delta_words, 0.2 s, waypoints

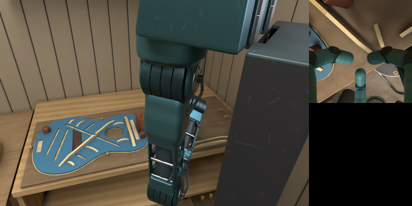R 62 595 726, -12 97 20, 52 24 -82, 25, tips 0 -21 137, 18 10 137, -18 10 136. Base. Camera 665, 0 52 85, 100 0 0

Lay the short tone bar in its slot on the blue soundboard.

R right 62 down 2 near 1 tipaway 2 cw 5 tipleft 1 open 1t500500500i500500500m500500500 B501500500
